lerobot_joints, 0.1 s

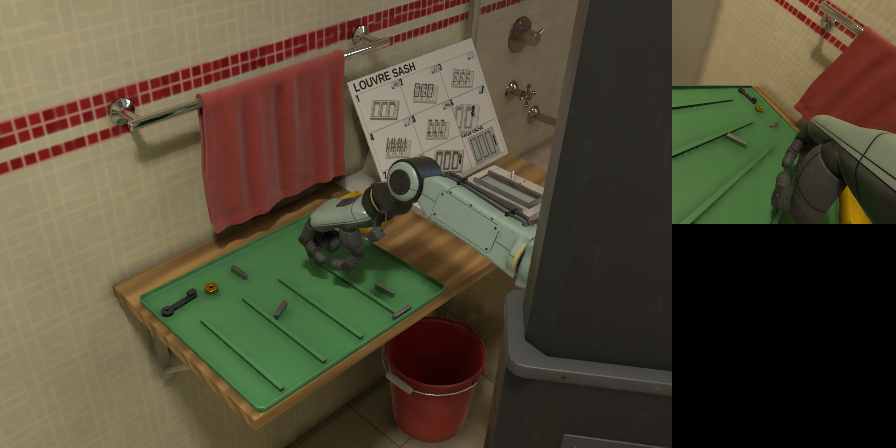R joints -52 -7 104 15 -55 -22, 318 405 64, 4 12 -99, 35 93 12, 0, tips 23 42 129, 24 70 130, 8 52 89, -14 48 80. Torso joints 760. Base. Camera -695 205 832, 82 15 -55, 18 -98 0
{"j1.pos": -51.6, "j2.pos": -7.4, "j3.pos": 103.7, "j4.pos": 15.4, "j5.pos": -54.8, "j6.pos": -22.1, "grip.pos": 0, "thumb_x.pos": 22.6, "thumb_y.pos": 41.9, "thumb_z.pos": 128.7, "index_x.pos": 24.3, "index_y.pos": 70.3, "index_z.pos": 130.3, "middle_x.pos": 8.1, "middle_y.pos": 52.2, "middle_z.pos": 89.5, "ring_x.pos": -13.7, "ring_y.pos": 48.3, "ring_z.pos": 80.0, "t1.pos": 760.3, "forward.pos": 0.0, "left.pos": 0.0, "turn_left.pos": 0.0}

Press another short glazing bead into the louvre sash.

{"j1.pos": -58.9, "j2.pos": -5.8, "j3.pos": 101.7, "j4.pos": 12.1, "j5.pos": -53.0, "j6.pos": -16.8, "grip.pos": 0, "thumb_x.pos": 22.7, "thumb_y.pos": 42.0, "thumb_z.pos": 128.7, "index_x.pos": 24.3, "index_y.pos": 70.2, "index_z.pos": 130.3, "middle_x.pos": 8.0, "middle_y.pos": 52.1, "middle_z.pos": 89.5, "ring_x.pos": -13.7, "ring_y.pos": 48.1, "ring_z.pos": 79.4, "t1.pos": 760.3, "forward.pos": 0.0, "left.pos": 0.0, "turn_left.pos": 0.0}
